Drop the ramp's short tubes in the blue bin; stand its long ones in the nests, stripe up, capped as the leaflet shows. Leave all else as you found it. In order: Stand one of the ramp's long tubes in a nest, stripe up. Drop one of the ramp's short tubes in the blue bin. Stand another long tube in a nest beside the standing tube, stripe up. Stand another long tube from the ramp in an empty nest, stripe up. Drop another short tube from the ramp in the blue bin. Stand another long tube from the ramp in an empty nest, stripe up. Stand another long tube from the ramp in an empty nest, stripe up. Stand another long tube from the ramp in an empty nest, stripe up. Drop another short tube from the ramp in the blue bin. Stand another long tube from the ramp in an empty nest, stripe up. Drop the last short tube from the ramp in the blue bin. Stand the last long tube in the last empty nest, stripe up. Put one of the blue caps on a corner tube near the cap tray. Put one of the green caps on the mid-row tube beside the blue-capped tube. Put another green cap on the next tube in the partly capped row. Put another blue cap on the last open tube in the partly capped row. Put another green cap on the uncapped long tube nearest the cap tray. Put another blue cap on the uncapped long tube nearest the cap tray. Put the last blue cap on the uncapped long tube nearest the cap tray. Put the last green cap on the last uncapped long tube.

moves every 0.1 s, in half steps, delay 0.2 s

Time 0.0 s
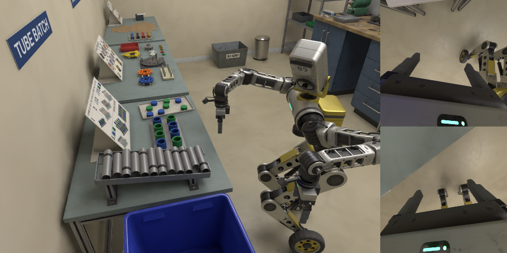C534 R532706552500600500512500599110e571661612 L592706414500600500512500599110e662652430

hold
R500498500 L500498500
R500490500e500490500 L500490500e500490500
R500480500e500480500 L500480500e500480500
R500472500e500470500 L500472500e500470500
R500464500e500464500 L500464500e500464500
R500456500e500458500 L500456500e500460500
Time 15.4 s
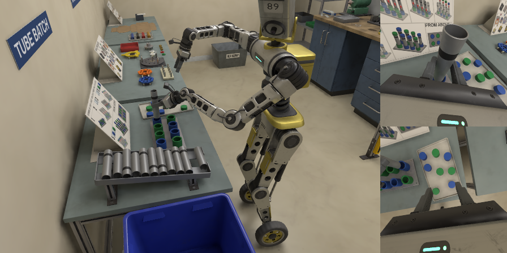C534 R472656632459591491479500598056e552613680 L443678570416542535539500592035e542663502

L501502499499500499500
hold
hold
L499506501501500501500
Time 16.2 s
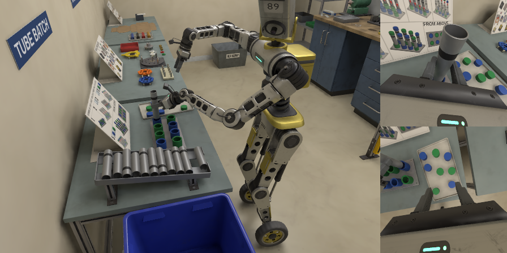C534 R472656632459591491479500598056e552613680 L443681570416541536539499592035e543664503

L500530500
L501534501
L501534501
L500528500
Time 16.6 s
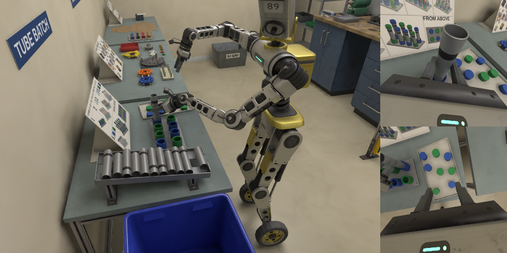C534 R472656632459591491479500598056e552613680 L443688570416541536539499592035e544666504

L500520500
L500510500
hold
hold
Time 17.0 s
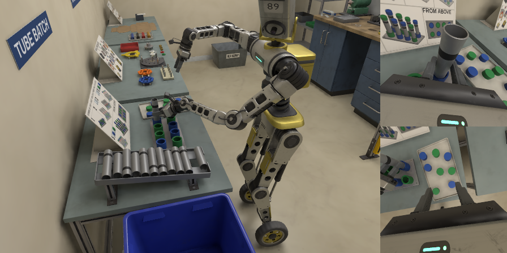C534 R472656632459591491479500598056e552613680 L443692570416541536539499592035e545667505

L500504500500500500518
hold
hold
hold
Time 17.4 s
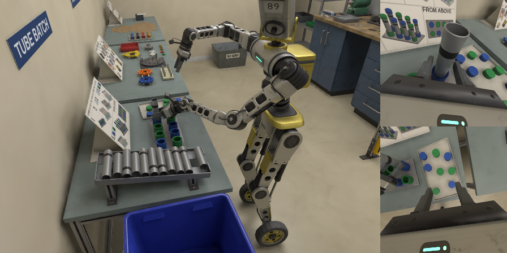C534 R472656632459591491479500598056e552613680 L443693570416541536539499592053e545667505

L508494497
L521488492
L539488471492502500500
L560488446479502502500
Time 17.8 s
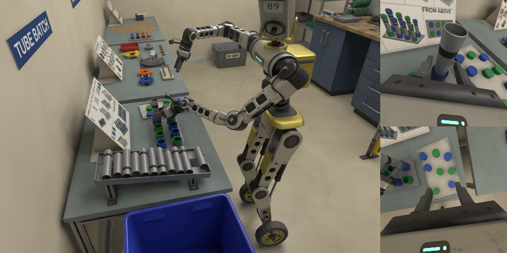C534 R472656632459591491479500598056e552613681 L446691569416541536539500592053e547668503

L573496423466502504500e533516410
L579504409455504507500
L578510401451504505500
L581510401451504505500
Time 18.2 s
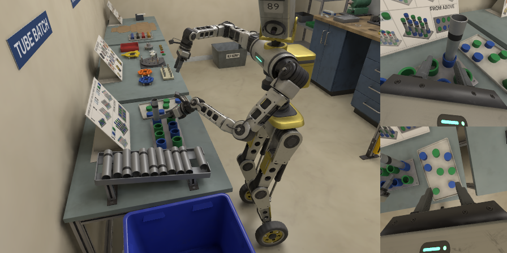C534 R472656632459591491479500598056e552613680 L461691554416546527541522589053e554672485

L583510402453504505500
L584510403456504505500e553484413
L584508403456504505500e556476415
L584508403456502505500e562472421
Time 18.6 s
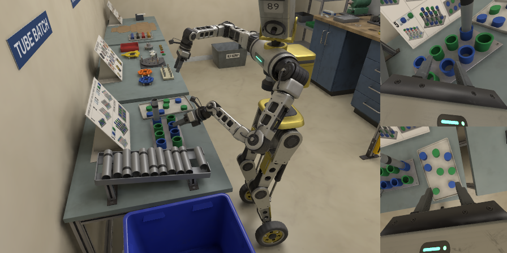C534 R472656632459591491479500598056e552613681 L479693533414550513542553574053e565670465

L583508402456502505500e566466425
L580506399456502505500e569458428
L574504394455504507500e569446431
L568504388452504507500e568436435
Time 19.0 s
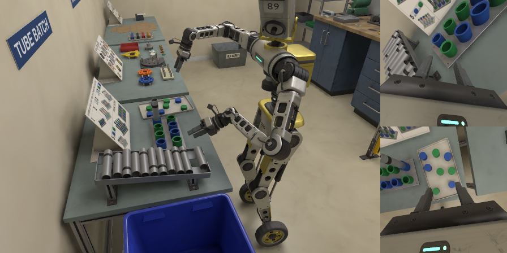C534 R472656632459591491479500598056e552613681 L498694511413548499541575551053e580663448

L557504388453504505500
L544502390455502507500
L530500407462502505500
L517500436475502503500
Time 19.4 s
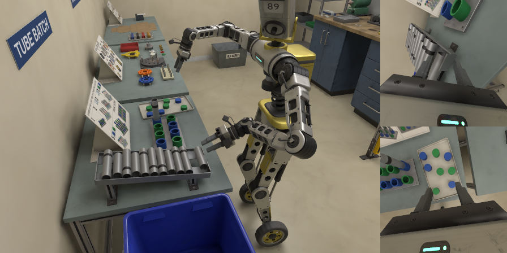C534 R472656632459591491479500598056e552613680 L512695484410540484538591517053e594648436

L508500463484500502500
hold
hold
hold
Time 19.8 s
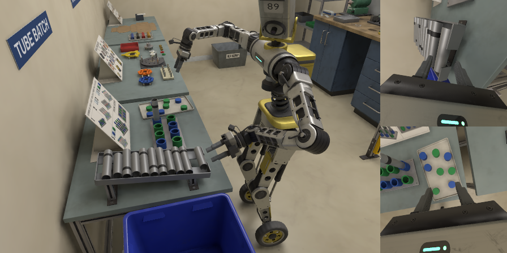C534 R472656632459591491479500598056e552613681 L513694478409538481537593508053e598642433

L476508493
L453516488
L449520487
L455516490
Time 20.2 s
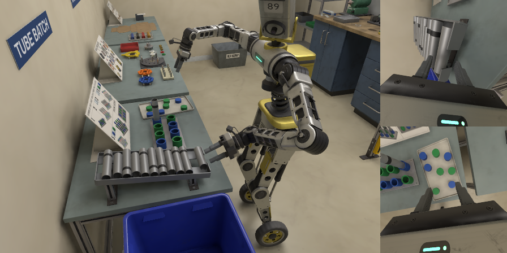C534 R472656632459591491479500598056e552613680 L507697476409538480537593508053e596644434

L472512495
L486506497500502500460
L494502497500500500460
L499500499500500500460
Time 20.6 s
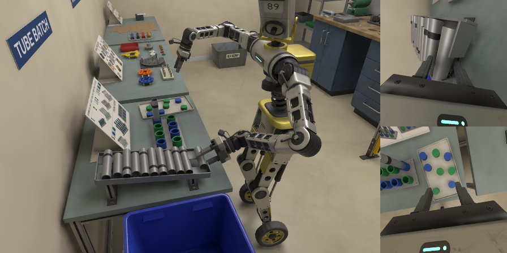C534 R472656632459591491479500598056e552613680 L501699475409538481537593508041e593647435

hold
L503500500
L507486501
L508466497501498499500
L501444476504486490500
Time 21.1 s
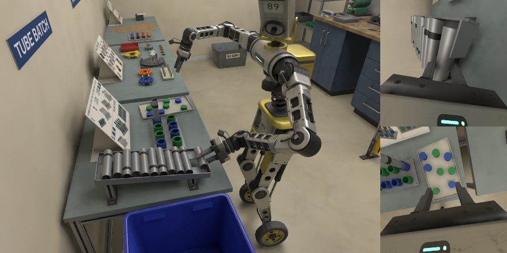C534 R472656632459591491479500598056e552613681 L501698474409538481537593508035e593646435

L486434448508472483500
L468442417511464477500
L462458392511462474500e480458489
L463476379511468477500
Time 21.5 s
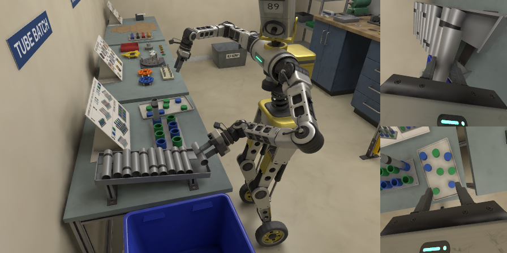C534 R472656632459591491479500598056e552613680 L497684460422552465546586523035e592638432

L467492375508478483500
L473510375505486489500
L477520373503490494500
L484528374501492496500
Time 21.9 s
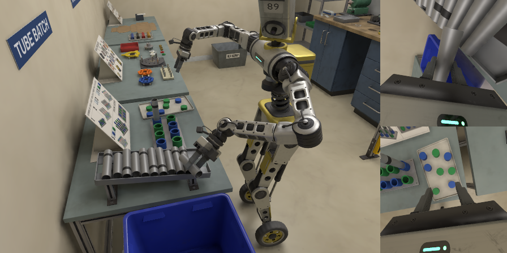C534 R472656632459591491479500598056e552613680 L490684432435562457552578535035e591631430

L492534376
L500540381501498499500
L509542392501498499500
L510534423499498499500
